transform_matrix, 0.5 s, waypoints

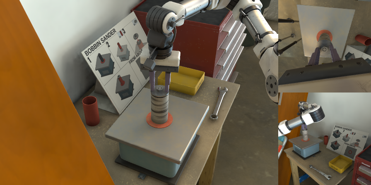R 591 103 285, 0 0 -100, 95 32 0, 33. Base. Camera 250 823 877, 40 -69 -61, -88 -48 -3
matrix: -0.317 0.949 0.001 0.591 0.949 0.317 0.003 0.103 0.003 0.002 -1.000 0.285; gripper: 0.033
base: 0.000 0.000 0.000

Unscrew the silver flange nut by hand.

matrix: -0.273 0.962 0.002 0.591 0.962 0.273 0.003 0.103 0.002 0.003 -1.000 0.285; gripper: 0.000
